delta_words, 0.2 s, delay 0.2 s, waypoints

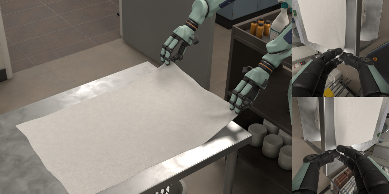R 91 1114 1905, -58 71 -40, -58 -70 -41, 0, tips 0 -14 174, 15 -1 176, -15 1 176. L 353 1113 1538, -57 71 -41, 58 70 41, 0, tips 0 9 176, 15 -3 178, -15 -2 178. Camera 1191, 0 57 82, 100 0 0

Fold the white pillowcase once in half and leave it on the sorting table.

R left 1 up 52 away 1 tipaway 0t500518492i500487493m500485492 L right 1 up 54 near 1 tipaway 0t500476487i500519490m500518491
